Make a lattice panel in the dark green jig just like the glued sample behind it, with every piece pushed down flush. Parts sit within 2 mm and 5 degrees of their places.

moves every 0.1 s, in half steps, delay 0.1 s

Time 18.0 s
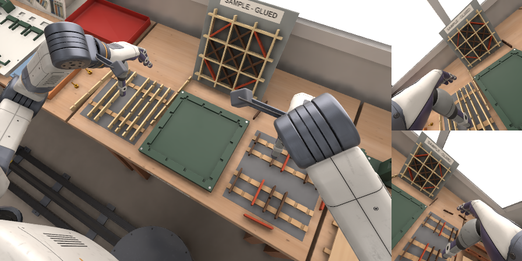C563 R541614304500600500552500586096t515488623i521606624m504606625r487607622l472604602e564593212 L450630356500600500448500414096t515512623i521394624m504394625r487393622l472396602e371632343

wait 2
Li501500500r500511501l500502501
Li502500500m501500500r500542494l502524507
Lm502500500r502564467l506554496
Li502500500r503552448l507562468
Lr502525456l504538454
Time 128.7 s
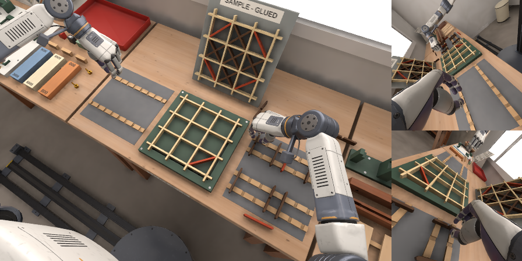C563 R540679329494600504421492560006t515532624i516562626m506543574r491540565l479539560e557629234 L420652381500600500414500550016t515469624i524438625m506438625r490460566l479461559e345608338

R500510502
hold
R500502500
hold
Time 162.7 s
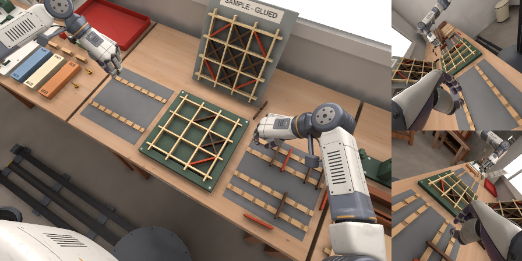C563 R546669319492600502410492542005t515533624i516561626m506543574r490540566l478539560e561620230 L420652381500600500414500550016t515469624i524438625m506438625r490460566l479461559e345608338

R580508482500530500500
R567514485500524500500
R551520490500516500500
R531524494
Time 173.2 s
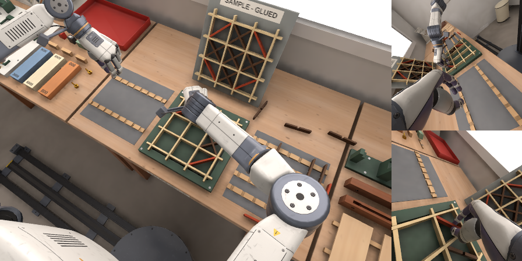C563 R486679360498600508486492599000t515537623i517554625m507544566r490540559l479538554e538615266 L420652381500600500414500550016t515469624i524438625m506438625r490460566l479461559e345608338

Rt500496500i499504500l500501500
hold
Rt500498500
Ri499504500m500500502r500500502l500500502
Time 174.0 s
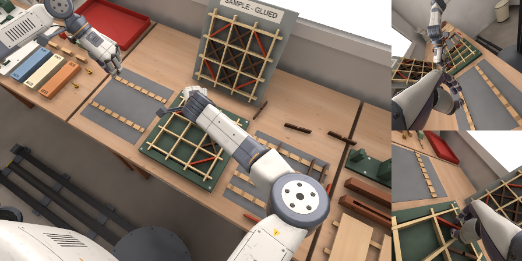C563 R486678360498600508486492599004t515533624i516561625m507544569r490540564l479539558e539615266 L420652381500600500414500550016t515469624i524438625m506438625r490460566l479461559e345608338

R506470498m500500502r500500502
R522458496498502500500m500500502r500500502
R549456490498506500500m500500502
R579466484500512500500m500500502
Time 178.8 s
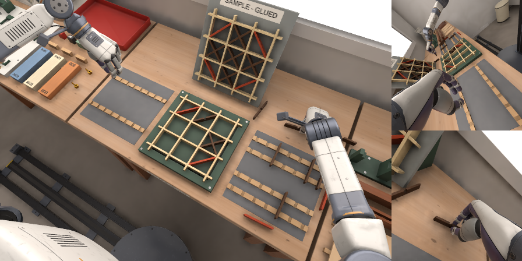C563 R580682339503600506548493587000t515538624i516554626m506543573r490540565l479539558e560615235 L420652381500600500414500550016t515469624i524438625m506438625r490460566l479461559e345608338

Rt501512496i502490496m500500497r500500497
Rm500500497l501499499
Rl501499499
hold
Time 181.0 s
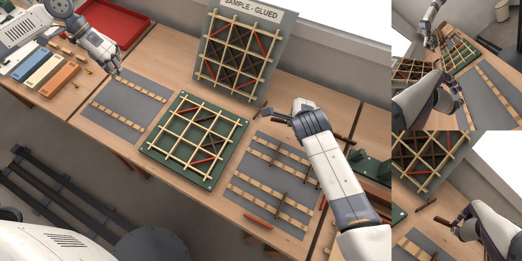C563 R560668339502600509535491593000t515539624i517555625m506543568r491540561l480538555e562609230 L420652381500600500414500550016t515469624i524438625m506438625r490460566l479461559e345608338

R386502491500474500500
R386502491500474500500
R388500493502474500500
R386500493502474500500e492498521
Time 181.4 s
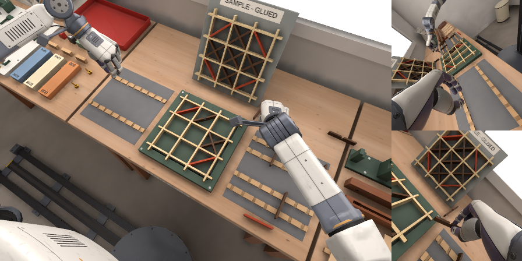C563 R537668337501600510519490598000t515539624i517555625m506543568r491540561l480538555e561609232 L420652381500600500414500550016t515469624i524438625m506438625r490460566l479461559e345608338

R386500493502474500500
R386500493502476502500
R388502493502476502500
R396502492502476502500
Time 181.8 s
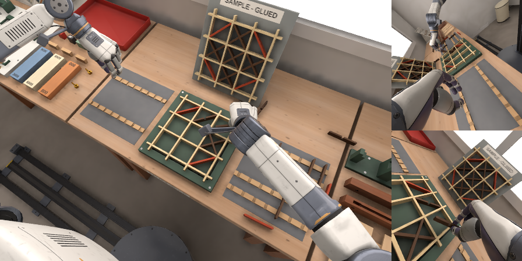C563 R515668337499599511502489599000t515539624i517555625m506543568r491540561l480538555e559610238 L420652381500600500414500550016t515469624i524438625m506438625r490460566l479461559e345608338

R406504493502478500500e481502537
R420508494500486500500
R436514495500490500500
R456520497
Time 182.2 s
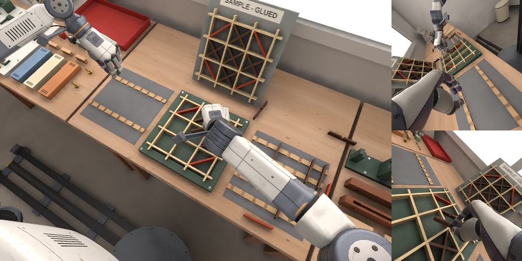C563 R497669336498599512489488599000t515539624i517555625m506543568r491540561l480538555e555611245 L420652381500600500414500550016t515469624i524438625m506438625r490460566l479461559e345608338

R472522498
R488518499
R496510500
hold
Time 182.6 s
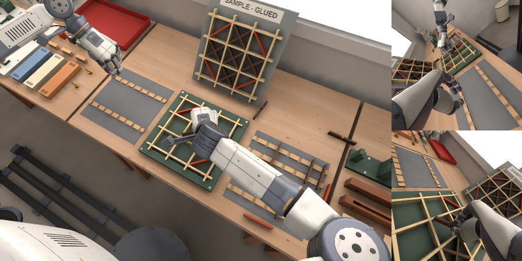C563 R492673336497599512488488599000t515539624i517555625m506543568r491540561l480538555e554614247 L420652381500600500414500550016t515469624i524438625m506438625r490460566l479461559e345608338

R500502500
hold
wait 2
R498498500503500492500
R498498498503502486500
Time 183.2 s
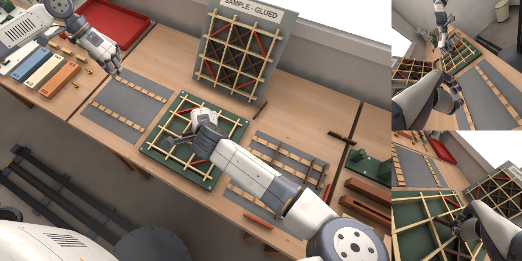C563 R492673336498599512488488599000t515539624i517555625m506543568r491540561l480538555e554614247 L420652381500600500414500550016t515469624i524438625m506438625r490460566l479461559e345608338

R498500498503502486500
R500504500
R500506500
R500506500
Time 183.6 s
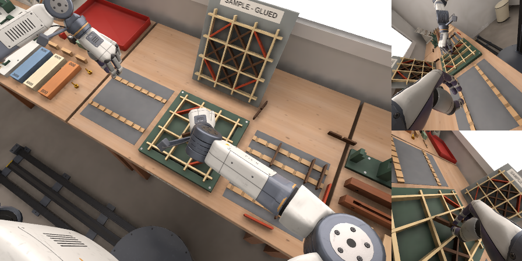C563 R492674335505599513488487598000t515539624i517555625m506543568r491540561l480538555e553614248 L419652381500600500413500550016t515469624i524438625m506438625r490460566l479461559e345608338

R498506500
R496504500
R496506500
R498508500
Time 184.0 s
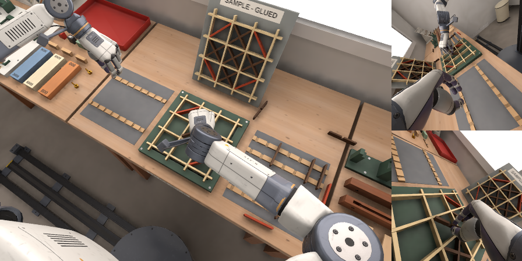C563 R492675335505599513488487598000t515539624i517555625m506543568r491540561l480538555e553615249 L420652381500600500414500550016t515469624i524438625m506438625r490460566l479461559e345608338

R502508500500500504500
R504506500497500508500
hold
hold
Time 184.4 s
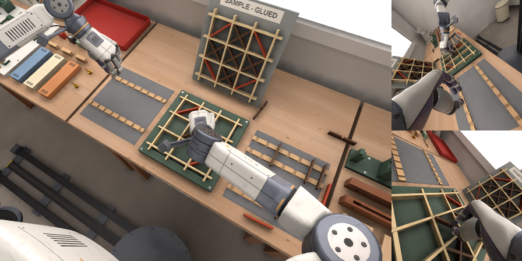C563 R492676335502599512488488599000t515539624i517555625m506543568r491540561l480538555e553616248 L420652381500600500414500550016t515469624i524438625m506438625r490460566l479461559e345608338

hold
hold
hold
R502506500500500504500
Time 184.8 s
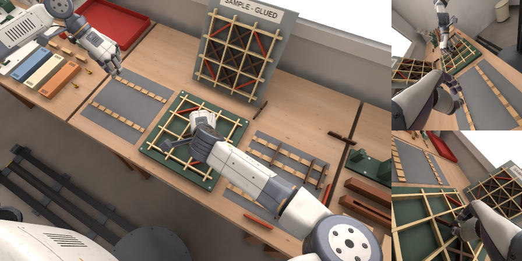C563 R492676335501599512488488599000t515539624i517555625m506543568r491540561l480538555e553616248 L420652381500600500414500550016t515469624i524438625m506438625r490460566l479461559e345608338

R502512500499500508500
R502514500
R502512500
R500508500
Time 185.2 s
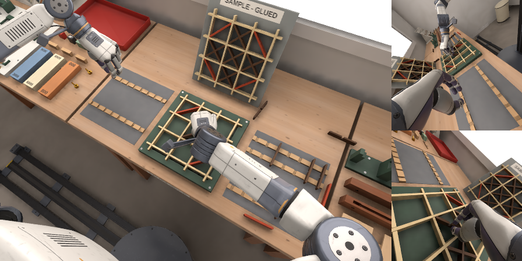C563 R492678335498599512489488599000t515539624i517555625m506543568r491540561l480538555e554617247 L420652381500600500414500550016t515469624i524438625m506438625r490460566l479461559e345608338

hold
hold
hold
Rt501506498i501495498l499500500
Rt499500500i500499500l500500499
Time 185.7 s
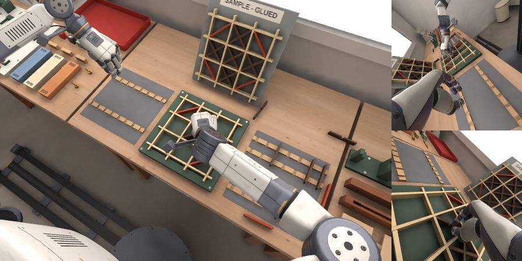C563 R492679335498599512489488599000t515539624i517555625m506543568r491540561l480538555e553618247 L420652381500600500414500550016t515469624i524438625m506438625r490460566l479461559e345608338

Rt500498500i500502500l501500500
Rt500496500i499504500l501500500
Rt500496500i499504500
hold
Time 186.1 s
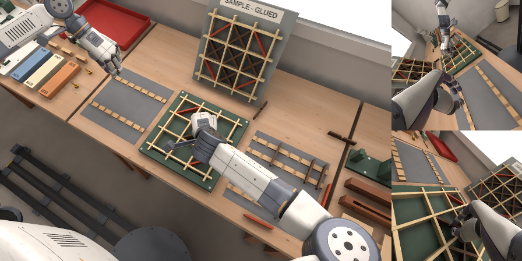C563 R492679335498599512489488599000t515536624i516557626m506543568r491540561l480538555e553618247 L420652381500600500414500550016t515469624i524438625m506438625r490460566l479461559e345608338

Ri499503500m500500502r500500502l500500501
Ri500502500m500499503l500500502
Rt501499500m500500505r499500503l499501504
Ri500501500m500500502
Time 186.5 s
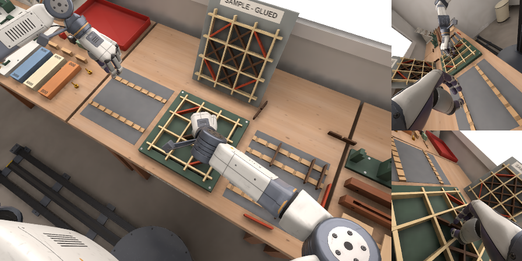C563 R492679335498599512489488599003t515533624i516561626m506543572r490540563l479538557e553618247 L420652381500600500414500550016t515469624i524438625m506438625r490460566l479461559e345608338

R500498500m500500502r500500502l500501503
R500494500m500500501r500500502
R502484500e502482500
R504472500
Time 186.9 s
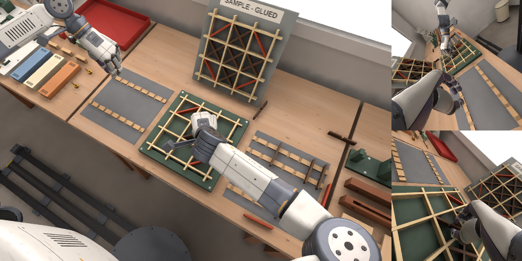C563 R492678335498599512489488599004t515533624i516561626m506543574r490540566l479539560e554617247 L420652381500600500414500550016t515469624i524438625m506438625r490460566l479461559e345608338

R518460497498494500500
R543458491498486500500
R571464485498476500500
R592480479498468500500m500500501
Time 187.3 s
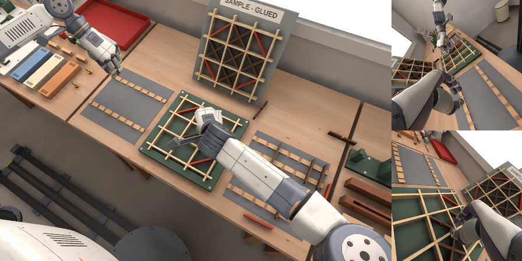C563 R500670334497599511480489597005t515533624i516561626m506543574r490540566l479539560e557610241 L419652381500600500414501550016t515469624i524438625m506438625r490460566l479461559e345608338

R600494478498464500500
R602498480498462500500
R602500480498462500500
R602498480498460500500
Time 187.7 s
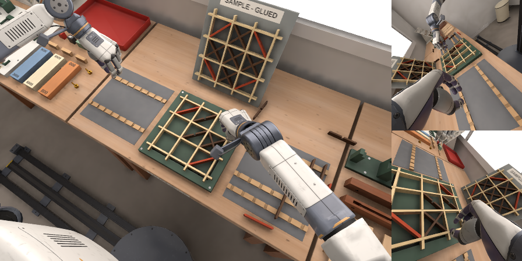C563 R519669329495600509457490590004t515533624i516561626m506543574r490540566l479539560e562607229 L420652381500600500413500550016t515469624i524438625m506438625r490460566l479461559e345608338

R604502476498460500500
R604500476498458500500
R600502478498460500500e500520498
R596502481498462498500
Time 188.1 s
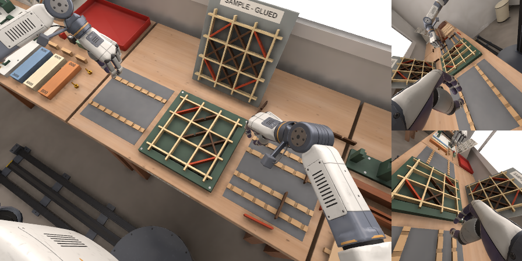C563 R540669324493600506435491575004t515533624i516561626m506543574r490540566l479539560e563614224 L420652381500600500413500550016t515469624i524438625m506438625r490460566l479461559e345608338

R584506482500466498500
R569512485500474498500
R553522486498482500500
R533526492
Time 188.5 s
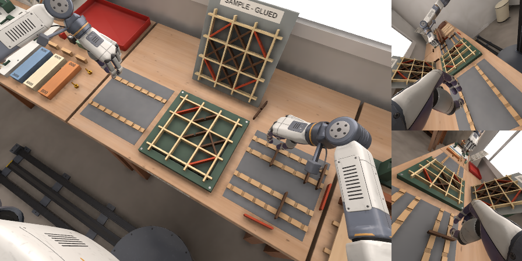C563 R554672320493600504422492562004t515533624i516561626m506543574r490540566l479539560e562617227 L420652381500600500413500550016t515469624i524438625m506438625r490460566l479461559e345608338

R516524497
R506518500500500498500
R502510500
hold
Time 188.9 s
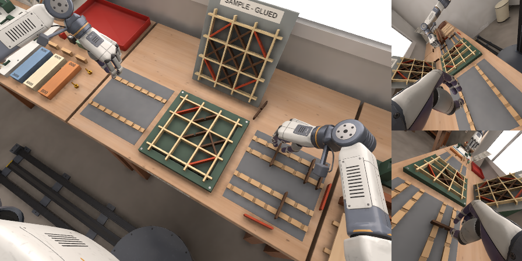C563 R556675320493600504421492561004t515533624i516561626m506543574r490540566l479539560e562619228 L420652381500600500414500550016t515469624i524438625m506438625r490460566l479461559e345608338

hold
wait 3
R500510500
R500520500
R500526500
